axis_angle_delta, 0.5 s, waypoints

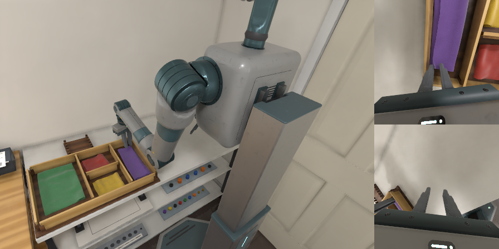R 435 -145 128, 29 24 -93, -71 -59 -38, 40. L 567 188 49, 2 -8 -100, -23 97 -9, 19. Base. Camera -319 550 855, 62 -56 -56, -60 -79 12

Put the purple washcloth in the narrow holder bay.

right position: 0.0 0.0 0.0
left position: -0.2 0.4 3.2; rotation: 0.34 0.00 -0.94 6.0
